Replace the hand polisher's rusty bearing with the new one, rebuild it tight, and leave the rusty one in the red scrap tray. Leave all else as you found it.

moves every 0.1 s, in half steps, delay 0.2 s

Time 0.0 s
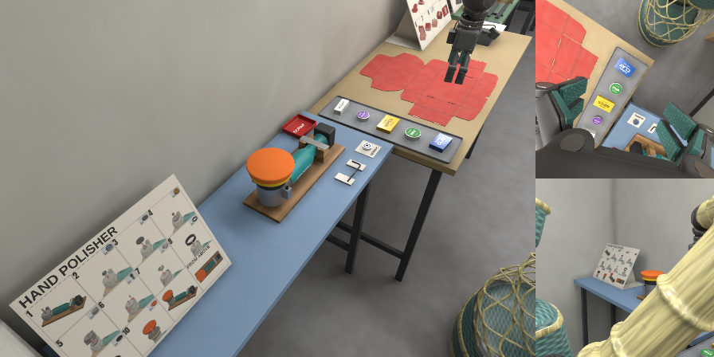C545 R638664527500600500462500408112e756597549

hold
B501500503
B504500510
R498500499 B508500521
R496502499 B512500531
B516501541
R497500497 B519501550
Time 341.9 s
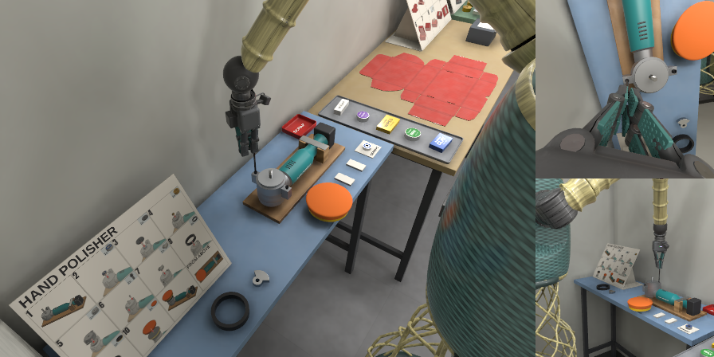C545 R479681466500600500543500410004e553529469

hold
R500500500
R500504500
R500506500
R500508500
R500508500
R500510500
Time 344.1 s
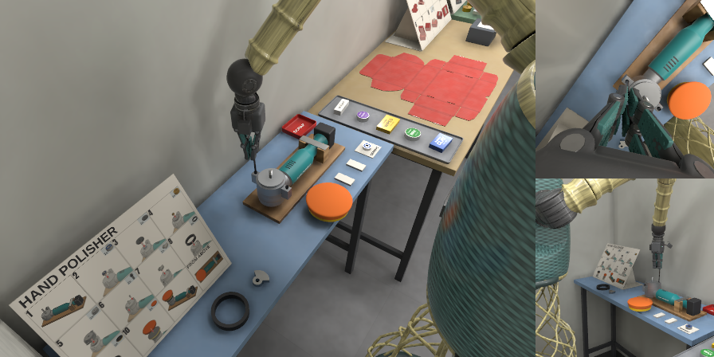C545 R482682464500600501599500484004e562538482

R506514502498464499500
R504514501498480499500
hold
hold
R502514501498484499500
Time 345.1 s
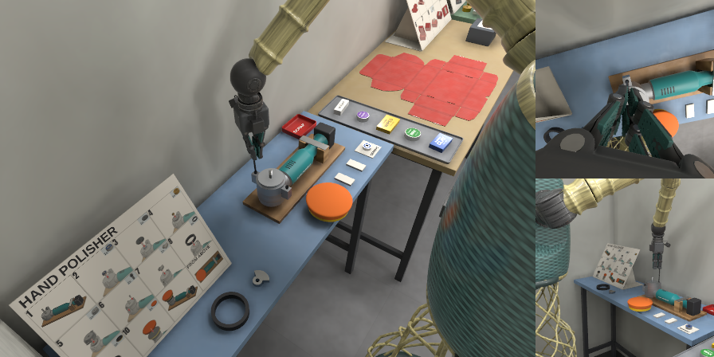C545 R484682464500600500589500545004e569544490

R508514507498422499500
R508514509498422499500
R506514508499424497500
R505514510499424497500e510526516
R503514509501424498500
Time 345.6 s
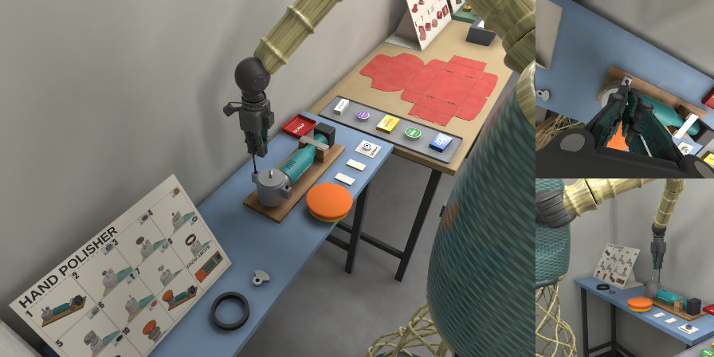C545 R486682466499600500539500592004e575550497

R503514509501424498500
R501514511501422498500
R498512512499422497500
R498512512499424497500
R497512510501426498500
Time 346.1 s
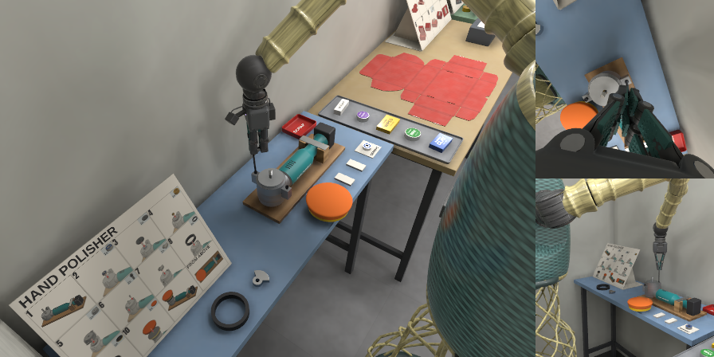C545 R486682468499600500470500595004e579555501

R498512506503438499500
R499514504503456499500
R499514502501476498500
hold
hold
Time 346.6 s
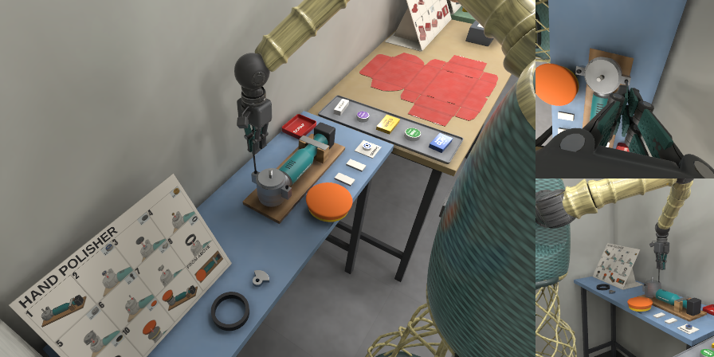C545 R485682470499600499422500563004e582560504

R499512502503484499500
R499512504503464499500
R496512505503444499500
R494512505503430499500
R492512504503422497500
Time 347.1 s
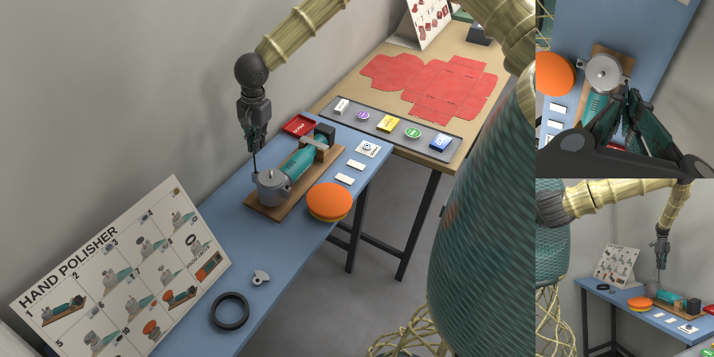C545 R485682471499600499413500550004e582562505

R491512503503422499500
R491512501503422499500
R492512500503420499500
R492512500502420501500
R490512497502422501500
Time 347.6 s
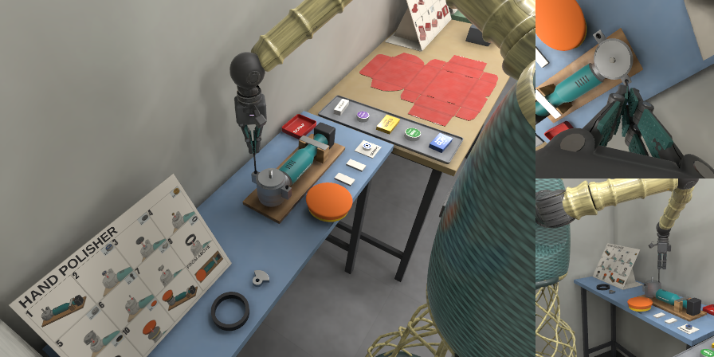C545 R482682471500600499401500483004e582566506

R493512496502422501500
R494512494502420501500
R494512494500420500500
R495512494500420500500
R496512492502422501500
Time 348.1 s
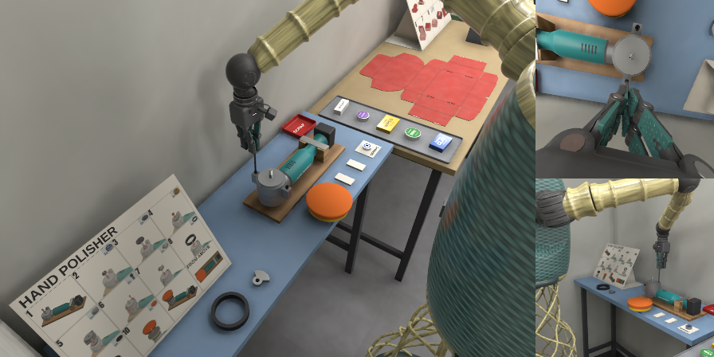C545 R480682470500600499438500421004e581570506

R499512491502424501500
R499512491502436501500
R500512494499454502500
R501512498499476502500
R500512500
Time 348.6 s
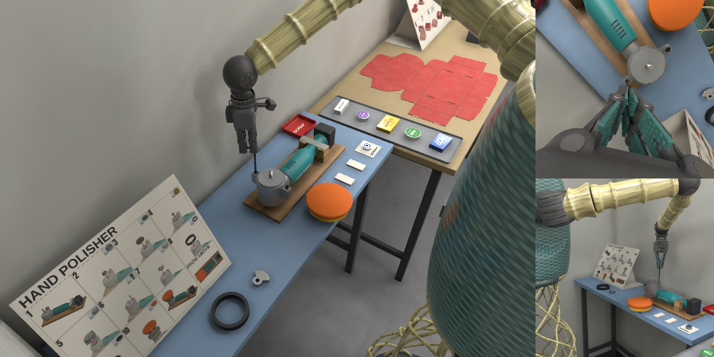C545 R479682468501600500502500400004e580572507

R500512500500498500500
hold
hold
R500506500
R500502500
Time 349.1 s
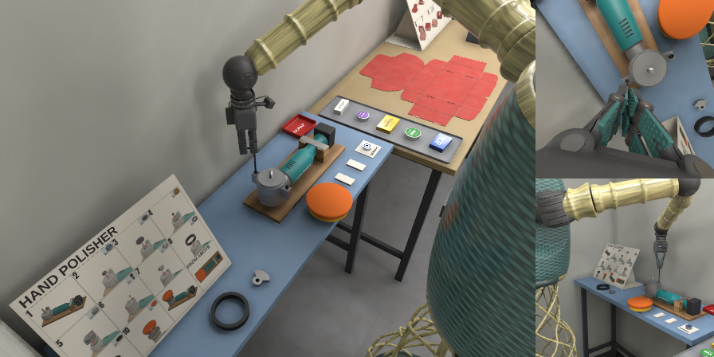C545 R479682468501600500512499401004e580573507

R500496500
R502490501
R501486498
R501486498
hold
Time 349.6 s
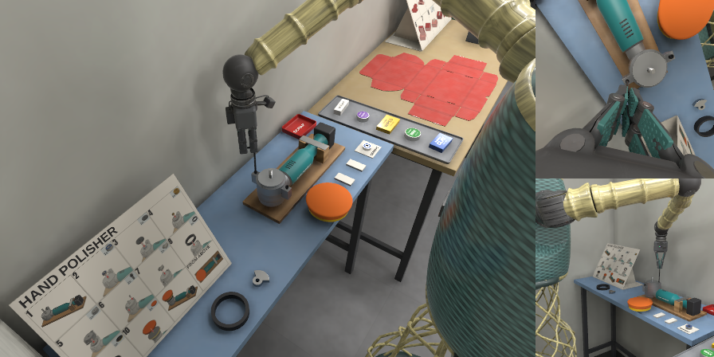C545 R479681468501600500512499401004e581572507

hold
R500500500
hold
hold
R499498502500522500500
R500500506500548500500
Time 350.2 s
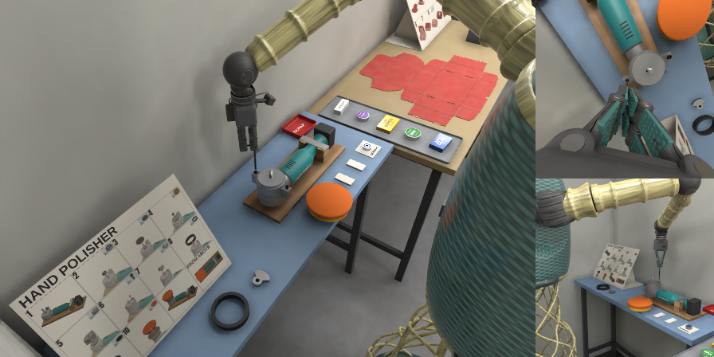C545 R479679468500600500512499401004e581571507

R501500509500576500500
R503500509502596501500
R506498508502602501500
R508500507500602500500
R510500507500602500500
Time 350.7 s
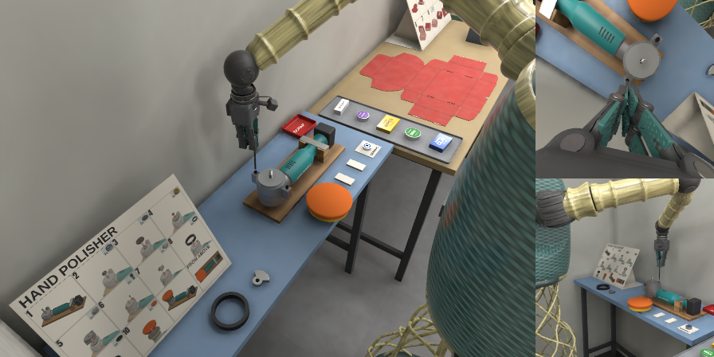C545 R480679470500600500461500408004e581569506

R511498505500602500500
R513498500501604498500
R513500498501604498500
R510498495500602500500e488452479
R511500493500602500500e482442471
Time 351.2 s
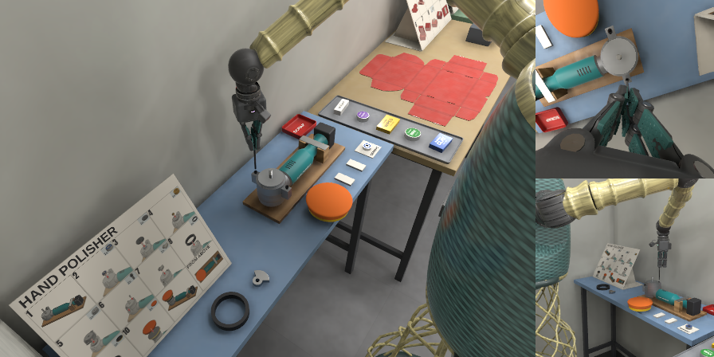C545 R482679471500600500402500480004e582564505

R509498490500602500500e485452474
R509500490500602500500
R507498490500602500500
R505498489500602500500
R504500489501604498500
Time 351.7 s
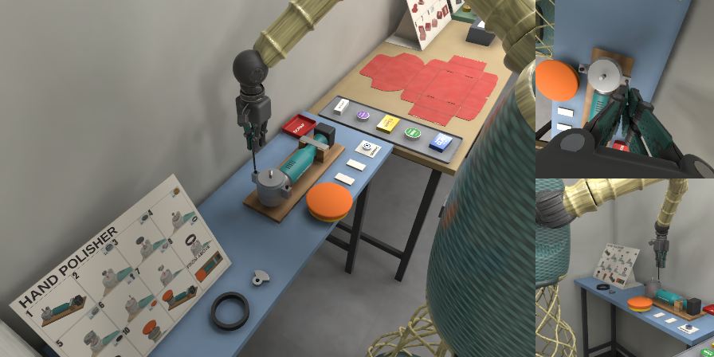C545 R485679470500600500427500568004e578552499

R500498485501606498500
R497498484500606500500e468458461
R495498488502608501500
R495500490500608500500
R490500491500608500500
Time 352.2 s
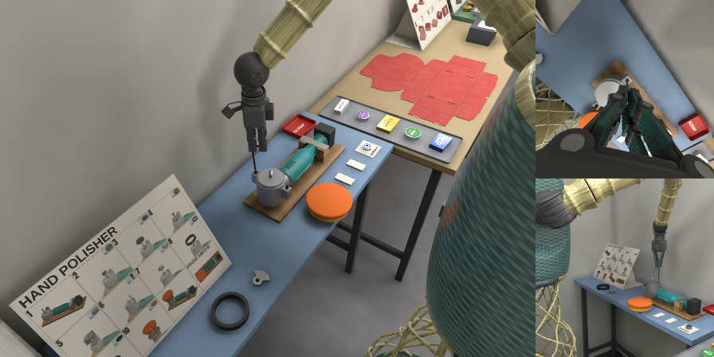C545 R486679466500600500516500599004e572542492

R490500493500604500500
R489498495501596498500e470474461
R489498496501592498500e470476461
R487498500502598501500
R487498500502604501500
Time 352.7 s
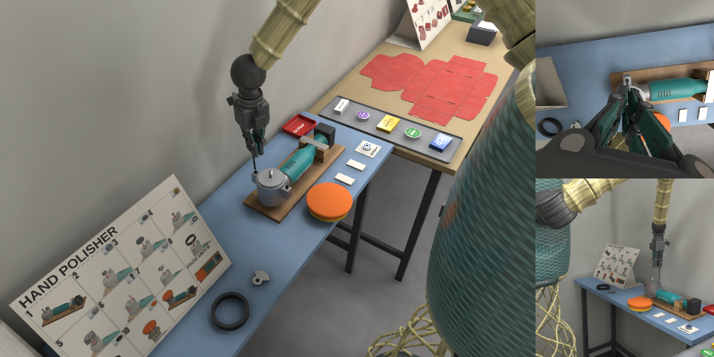C545 R483680464500600499591500542004e564534480

R489500503500606500500
R490500505500604500500
R491498508501586498500
R494498506503560499500e482490471
R497500501502532501500e493496489
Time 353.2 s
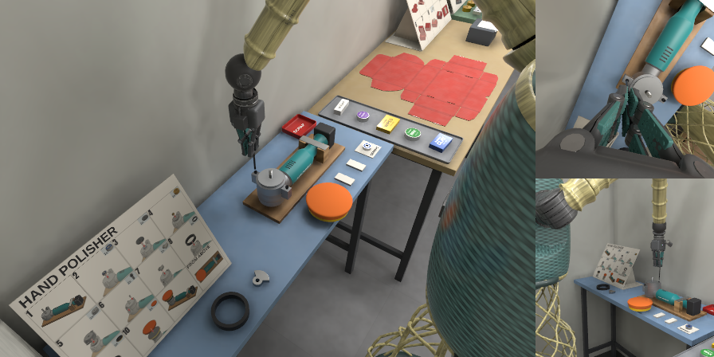C545 R480680465500600499587500450004e554527467

R502500501e499498497
Re501500498
hold
R499500497500500500500
hold
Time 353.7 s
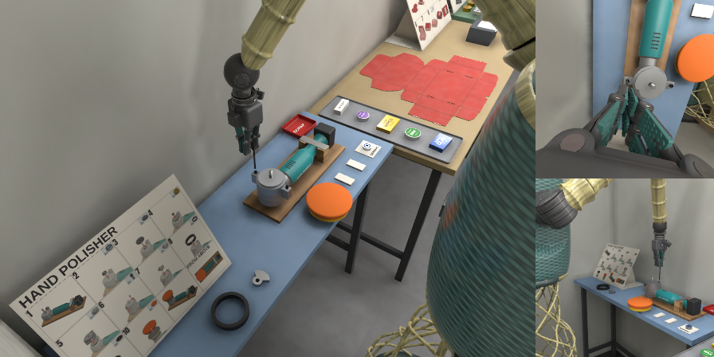C545 R480679466500600500569500427004e552525463

hold
hold
R501502498
R501506496
R501508498
R500508500
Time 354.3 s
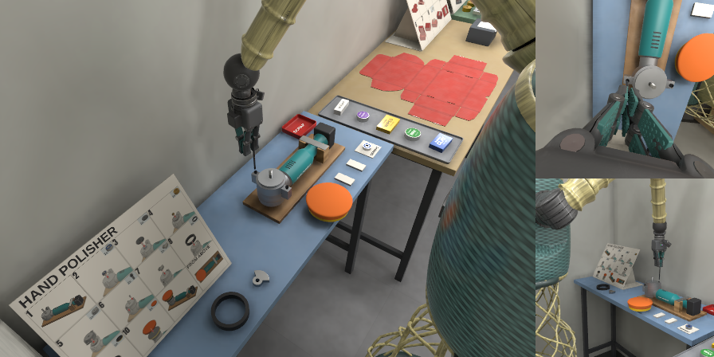C545 R480680466500600500569500427004e552525463

R500506500
R501508498
R501510498
R501510498500498500500
R503512499498482499500
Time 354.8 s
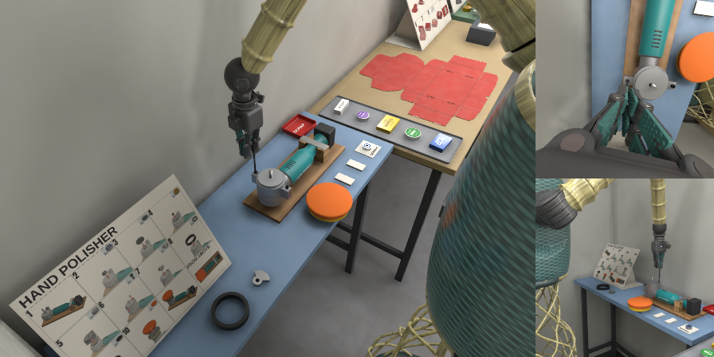C545 R480682466500600500569500427004e550527463

R505510497498462499500
R508510496497438501500
R510510495497420501500
R511510497498412499500e529528553
R511510499498412499500e531530554
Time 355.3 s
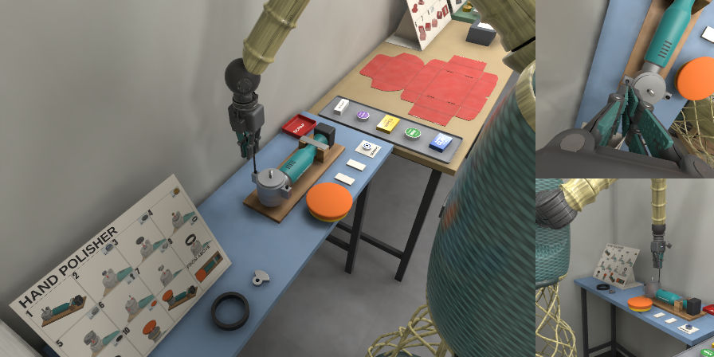C545 R481682465500600501589500455004e553528467

R510510501498410499500e535534555
R510510501498410499500e535536555
R511510504496410499500e535538555
R511510505496410499500e536540553
R510510507496410499500e535542549
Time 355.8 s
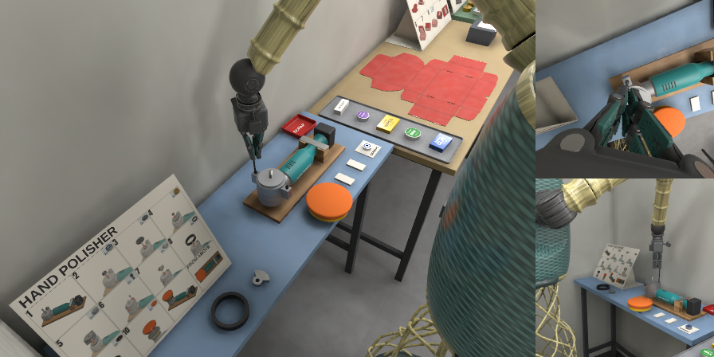C545 R483682464500600501593499536004e561534479

R508510507498410499500
R508510507498412499500
R506508508499410497500
R505508510499410497500
R505510510498410499500
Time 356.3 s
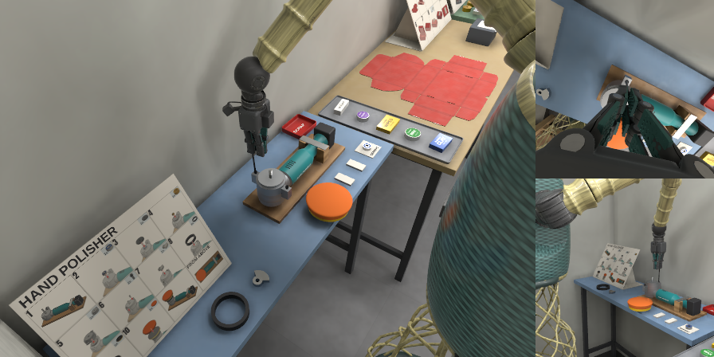C545 R485682466500600500537500593004e570543491

R503510509500410500500
R501510511501410498500
R497510510501410498500
R497510510499412497500
R495510509500410500500
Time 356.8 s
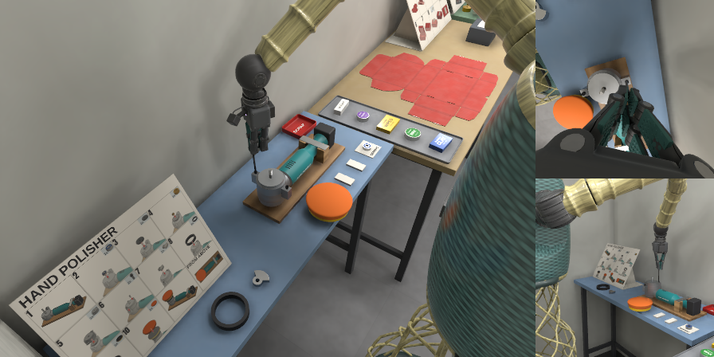C545 R486682469500600500456500590004e577552499

R493508508500410500500
R492508506501410498500
R490508505501410498500
R490510505500410500500e498522506
R491510503500410500500
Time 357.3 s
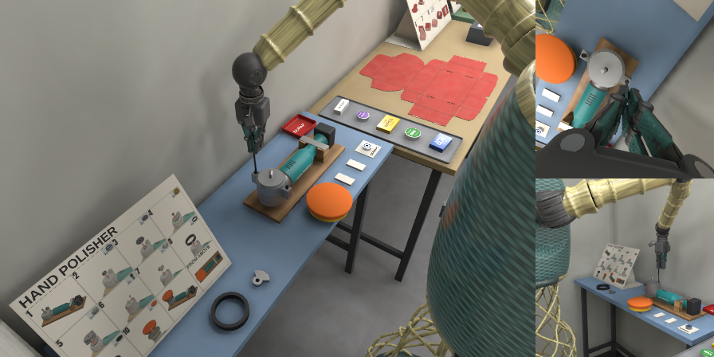C545 R484682471500600500404500528004e580559503

R491508501502410501500
R490508499502410501500
R490508497500412500500
R490510497502412501500
R491508495501410503500
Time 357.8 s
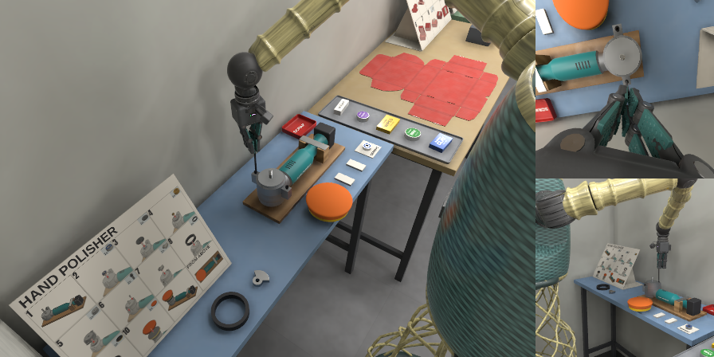C545 R481682471500600499411500455004e580564505

R494508494501410503500
R494508494499410502500
R494510492500412500500
R498510493501428503500
R500510494501448503500
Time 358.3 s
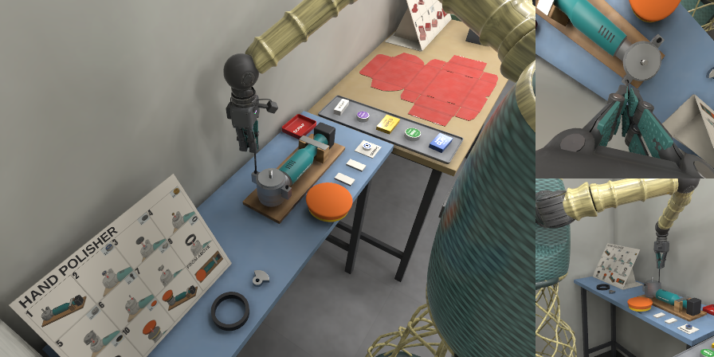C545 R479682469501600499473499404004e580569506

R501510496499472502500
R500510500
hold
hold
R500504500
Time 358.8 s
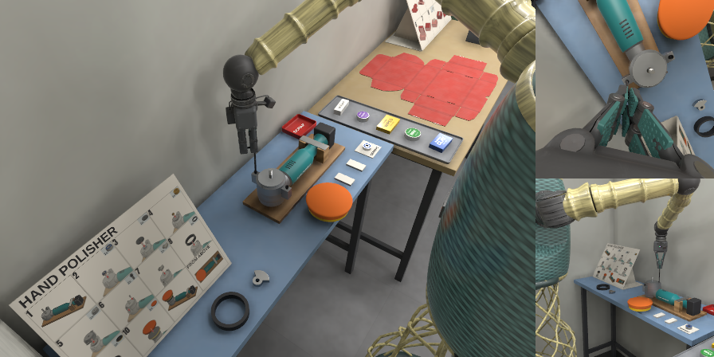C545 R479682468501600500513500401004e580571506

R500498500
R500494500
R500488500
R501484498
R501486498
hold
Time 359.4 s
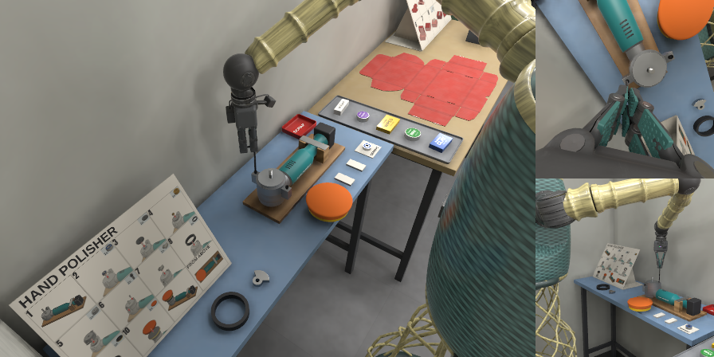C545 R479681468500600499513499401004e580570506

hold
hold
R501500503500522500500
R500500506500548500500
R501500509500576500500
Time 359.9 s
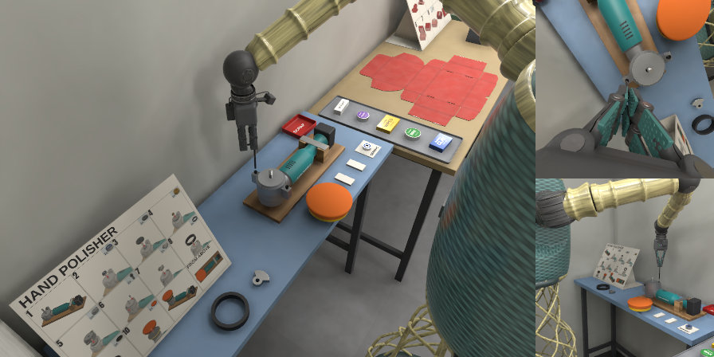C545 R479679468500600499511499401004e581569506

R503500509503596499500
R506498508503602499500
R508498507500602500500
R510500503500602500500
R511500504500602500500
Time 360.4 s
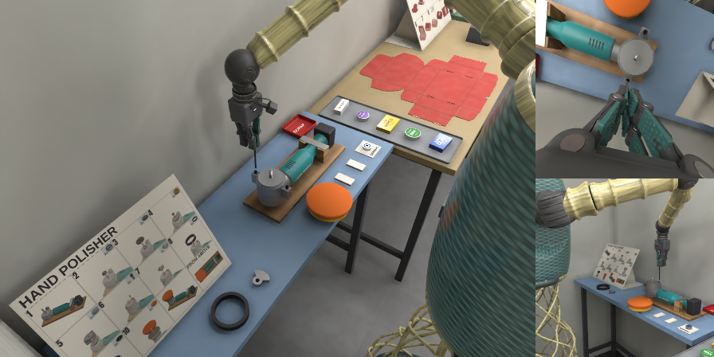C545 R480679470500600500437500423004e581566505

R510498501500602500500
R511500497500602500500
R512498495501602498500
R512498495501604498500
R511500493500604500500e492466485
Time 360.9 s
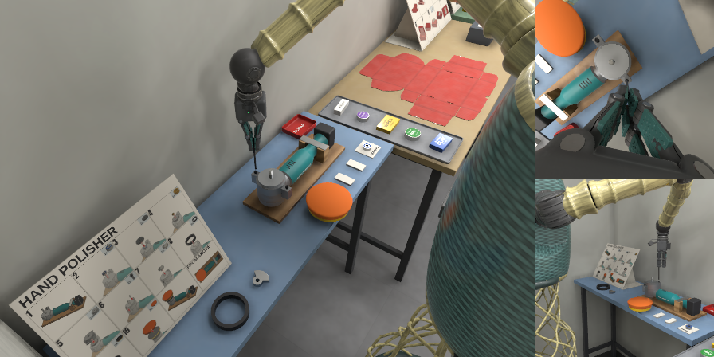C545 R483679471500600500400500498004e581560504

R509500490500602500500
R508498488500602500500
R504498487500602500500
R502500488501602498500
R500500487501602498500
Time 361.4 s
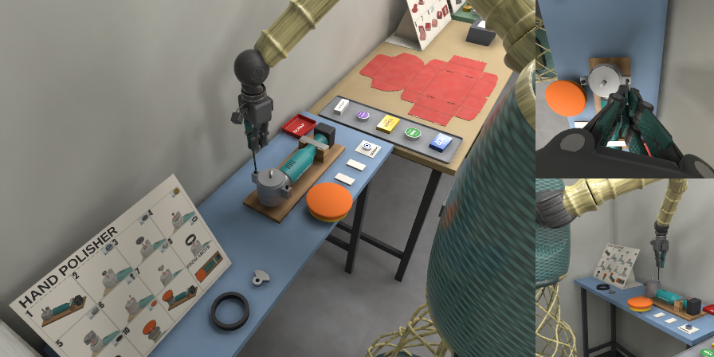C545 R486679469500600499449500586004e579551499

R498498487502604501500
R496498486502606501500e468458461
R493500487500606500500e464458455
R491500489500608500500
R490500493500608500500
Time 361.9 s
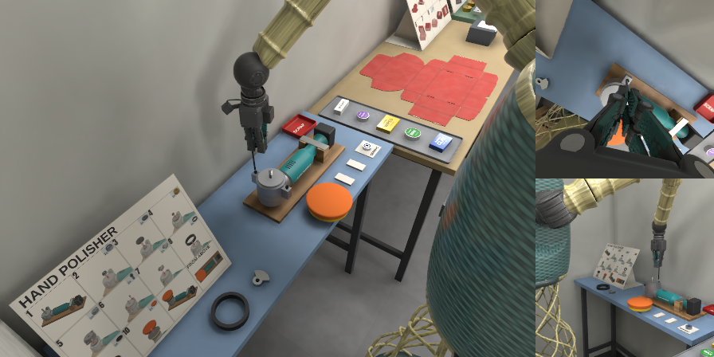C545 R485679465500600500543500590004e572542491

R489498495500608500500
R489498496501608498500
R487498500501606498500e456464440
R485500502502606501500
R487500502502608501500
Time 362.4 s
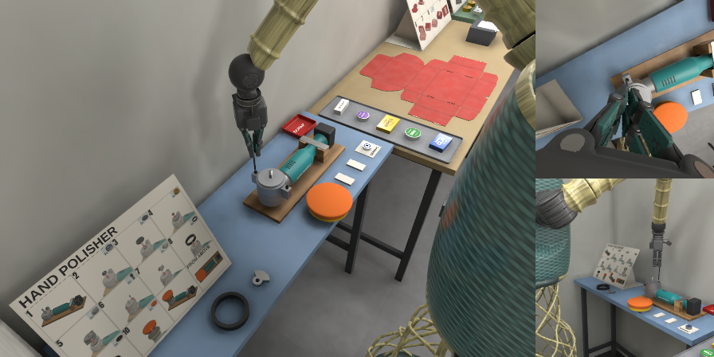C545 R483679464501600499599499511004e562532479

R491498503500600500500
R494496506500578500500
R498500506500552500500e486494479
R499500502500524500500e495500494
Re500502500
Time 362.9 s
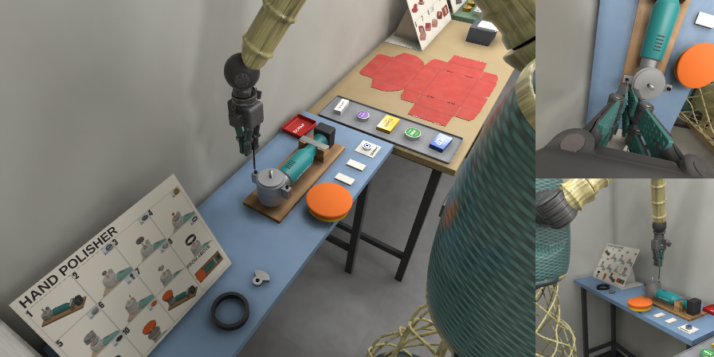C545 R480679465500600500573500432004e552525464

hold
R501500498500500500500
hold
hold
R500504500
R501506503
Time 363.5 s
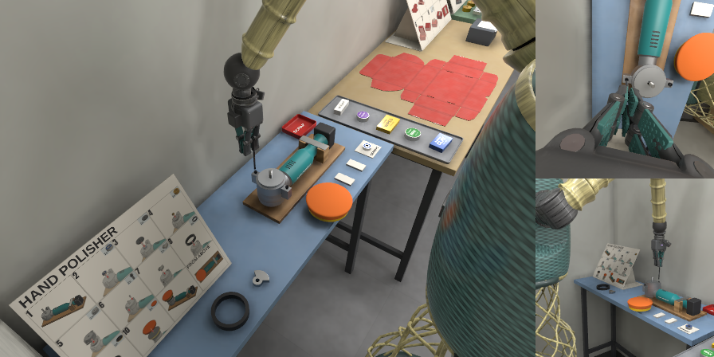C545 R480679465500600500569500427004e552525463

R501506503
R500506500
R499506497
R501508498
R500510500
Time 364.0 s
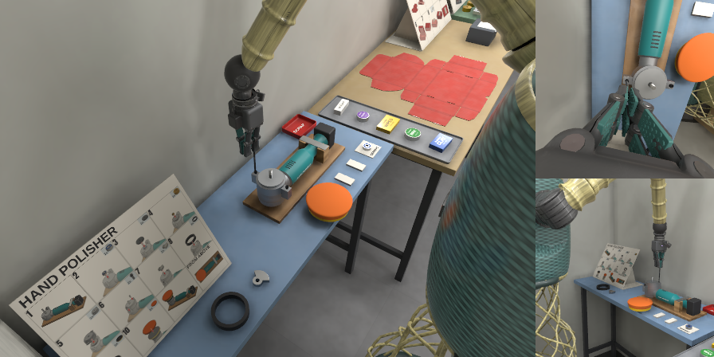C545 R480681466500600499569500428004e551526464

R500510500500498500500
R501508498500482500500
R503508497500462500500
R506508495499438502500
R508508494497420501500
